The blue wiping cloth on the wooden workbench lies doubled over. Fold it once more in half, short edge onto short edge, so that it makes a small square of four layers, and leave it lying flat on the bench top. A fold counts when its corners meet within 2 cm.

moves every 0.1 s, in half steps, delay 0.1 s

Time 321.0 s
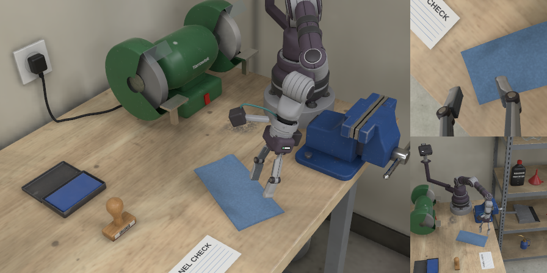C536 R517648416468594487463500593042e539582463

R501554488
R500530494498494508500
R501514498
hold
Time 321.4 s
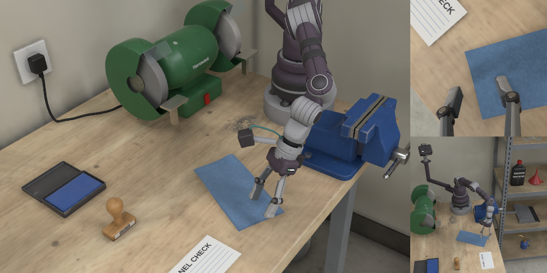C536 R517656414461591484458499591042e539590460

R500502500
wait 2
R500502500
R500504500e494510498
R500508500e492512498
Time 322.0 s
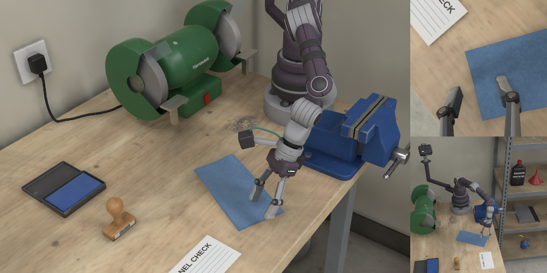C536 R517657414461591483458499591042e539590460

R500510500e492514498
R500512500e494512498
R500510500e496512499
R500512500e496512499
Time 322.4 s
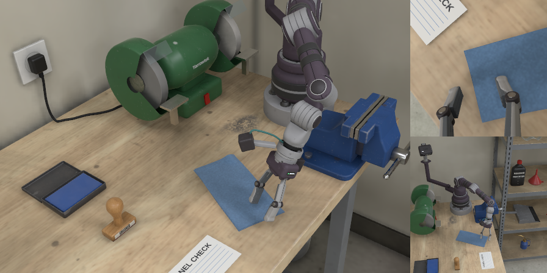C536 R517658414461591483458499591042e538592460

R500514500e496512499
R500514500e497514497
R500516500e497514497
R500516500e497516497
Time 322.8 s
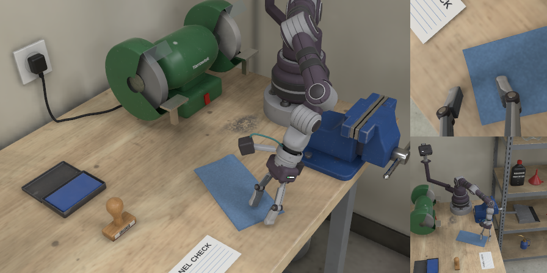C536 R517660414461591483458499591042e537594459

R500516500e496516499
R500516500
R500500500
hold
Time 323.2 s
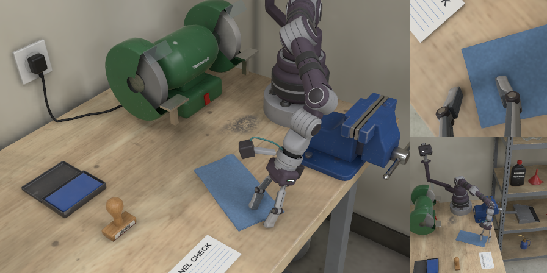C536 R517662414461591483458499591042e537596459

hold
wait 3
R500500500500500500490
R499502504
R497502510500500500480
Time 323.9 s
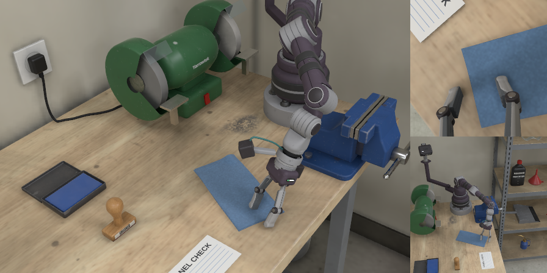C536 R517662414461591483458499591042e537596459

R494502513
R494502513498500499476
R494502513
R494502513498500499490
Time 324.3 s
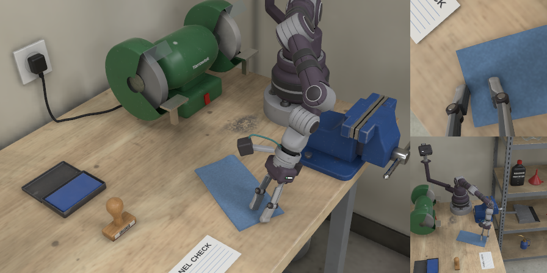C536 R516661416461591484458498591021e535595460

R494504513500500500494
R494504513500500500495
R495502511
R495498509
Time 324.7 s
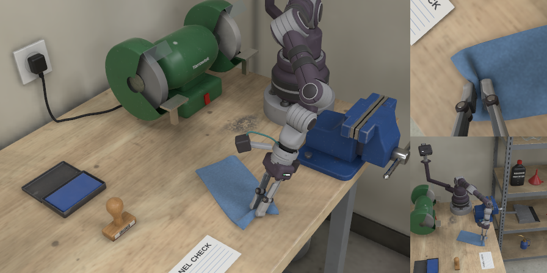C536 R516661418461590483458499591007e533593461

R491472516493500496500
R486444525486500492500
R477422543478500489500
R470420560474500488490
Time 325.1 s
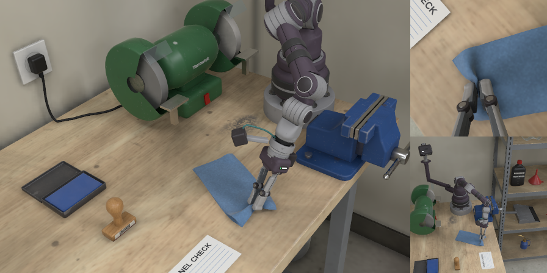C536 R515659419462591482458501591005e529588463

R462432579471500485500
R460448586471500485500
R470468568478500489500
R483484543
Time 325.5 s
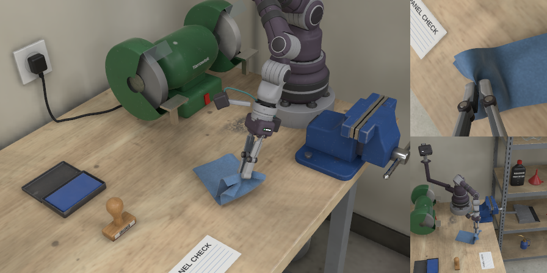C536 R509647430469589466458519589003e519574479

hold
hold
R499500502
hold
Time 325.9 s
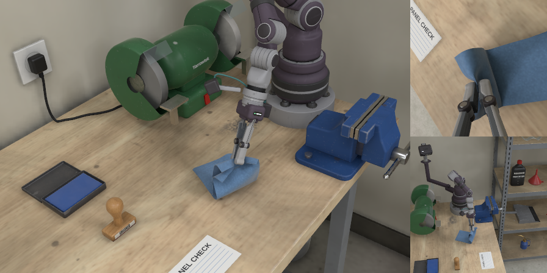C536 R507645435471588462459525588003e518571486

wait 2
R487502523491498495500
R474506547482496491500
R466514565475496486500
R465524569472498483500
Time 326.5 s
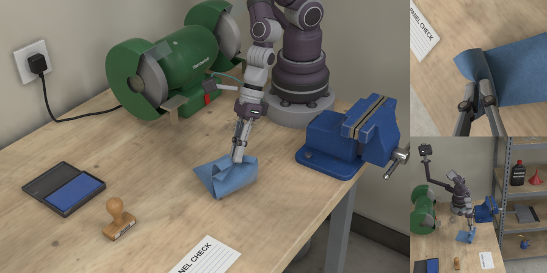C536 R506645438473587458459529586003e516570489

R469534564470500483500
R471544556467500484500
R476550547467500484500
R479554538468502487527
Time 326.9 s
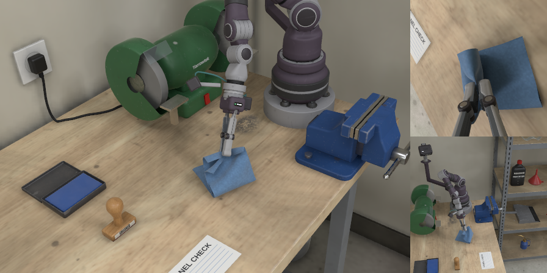C536 R501649447480582447460543581003e510574503

R486540525476502491500
R492524514
hold
hold
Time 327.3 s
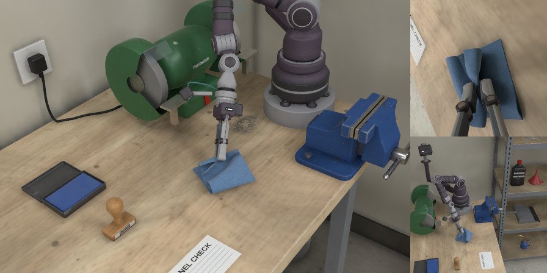C536 R498657453485573434464559573010e504585514

hold
hold
hold
R500500500502500501500
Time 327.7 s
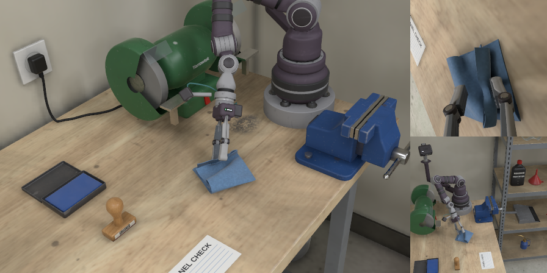C536 R498657453486573433464559572030e504585514

R498500508511500505500
R494500513522500511500
R490504520533500516500
R487506523540500520500
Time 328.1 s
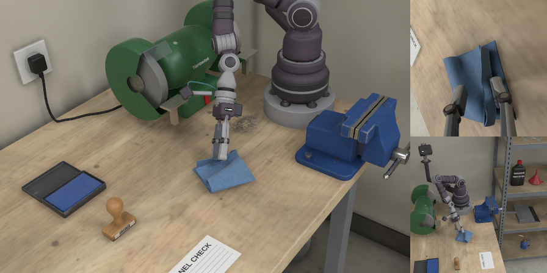C536 R498657455483577438463553576030e505583513

R486510525544500521500
R486510525545500524500
R484512518545500524500
R482512511545500524500
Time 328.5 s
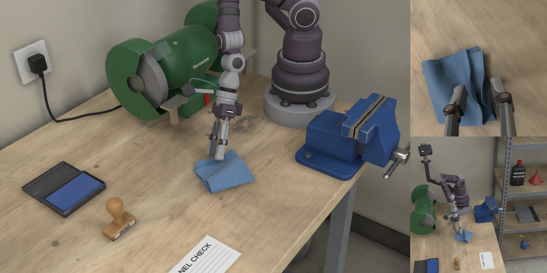C536 R496659458475587457458530586030e507578505

R486512504541500522500
R491508502538500521500
R496484499
R501458502517500507500
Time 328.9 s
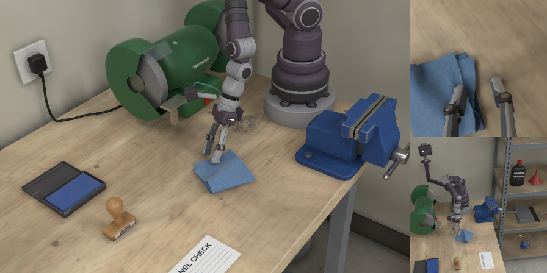C536 R494661459465591477456506589030e509577493

R516450509514500489500
R532460518518500474500
R543482525521500462500
R545504524523500457500
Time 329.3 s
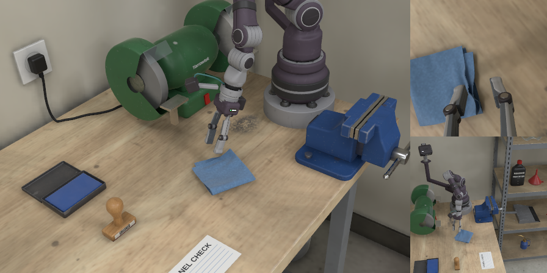C536 R497654461470594485456500590030e514572493

R534532518522500454500
R522554511522500454500
R511548505516500467500
R506532502
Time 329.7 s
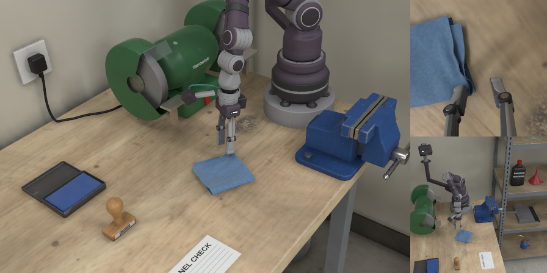C536 R502659464493600496456500590030e512573493

hold
hold
hold
hold
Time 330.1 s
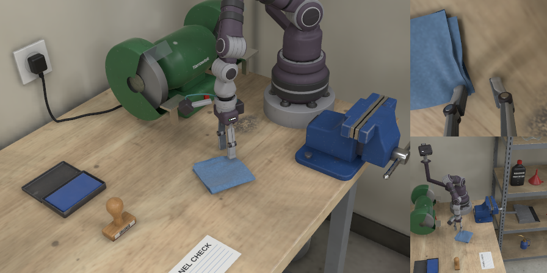C536 R502661464499600499456501590030e510577491

R499480502
R501454502500498500540
R506424502500498500540
R510404501500500500540
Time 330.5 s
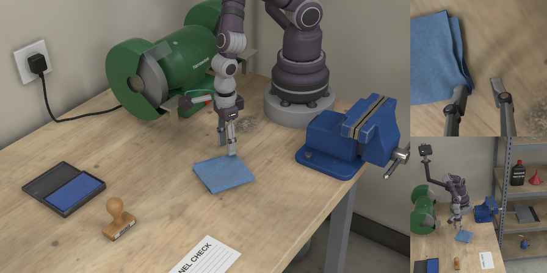C536 R502657464499600499456501590030e511575492

R522394502500500500540
R532394505502500501540
R541410508502500501540e564448531
R543432508502500501539
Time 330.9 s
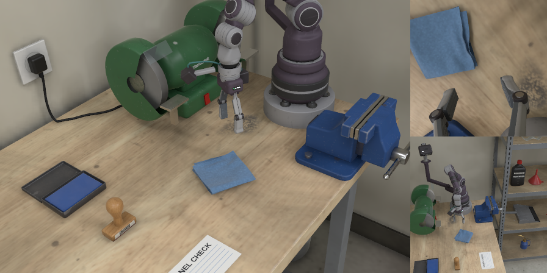C536 R506641464499600498456501590058e519565497

R533458508
hold
hold
hold
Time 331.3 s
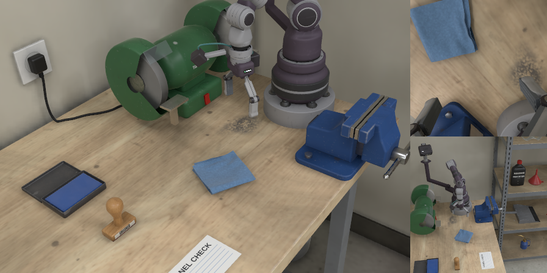C536 R510635465498600499456500590092e527560500

hold
hold
hold
hold
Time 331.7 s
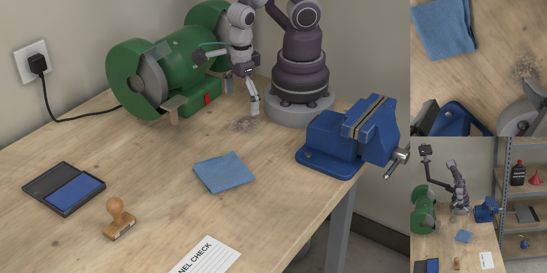C536 R511634465498600499456500590092e527560500

hold
hold
hold
hold
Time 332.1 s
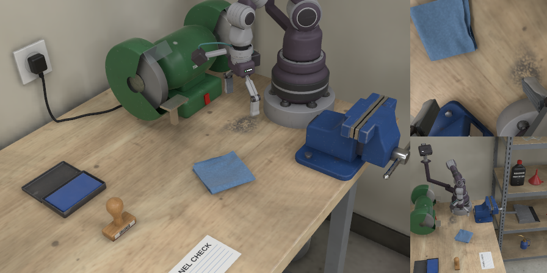C536 R511634465498600499456500590092e527560500

done
